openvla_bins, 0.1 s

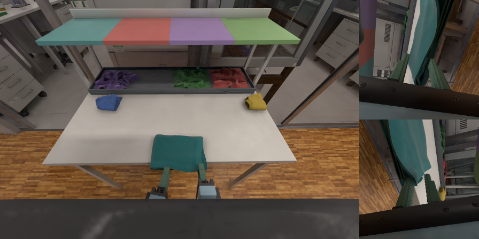R 80 190 488, -1 -55 84, 0 -84 -55, 22. L -48 204 484, 18 -65 74, 0 75 66, 40. Base. Head 0 52. Camera 1338, 0 -62 -78

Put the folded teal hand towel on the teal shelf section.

128 129 128 128 128 128 32 128 128 128 128 128 128 93 128 128 128 128 128
